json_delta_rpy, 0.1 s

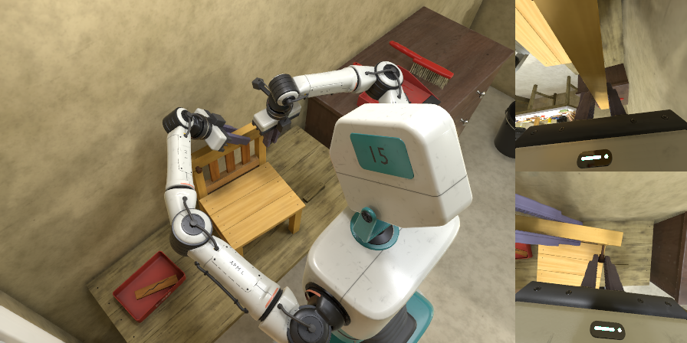R 493 -131 345, 20 -5 -98, -20 -98 0, 15. L 558 -77 353, -14 -69 -71, 98 -20 0, 26. Base. Camera -40 453 1321, 40 -40 -82, -72 -70 -1

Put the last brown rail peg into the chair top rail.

{"right": {"position": {"x": 2.4, "y": -0.5, "z": -0.2}, "grip": 0.00}, "left": {"grip": 0.00}}
